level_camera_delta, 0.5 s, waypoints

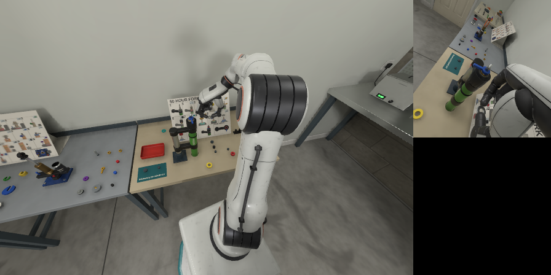R 13 481 586, -1 100 0, -100 -1 -3, 7, tips 24 45 154, 25 83 157, 9 64 89, -14 61 79, -31 59 72. Base. Head -23 48. Camera 1521, 0 74 67, 100 0 0

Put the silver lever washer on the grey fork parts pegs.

R580673533501500499493t501507497i501493497m500500500r500500500l501499500 B500500500
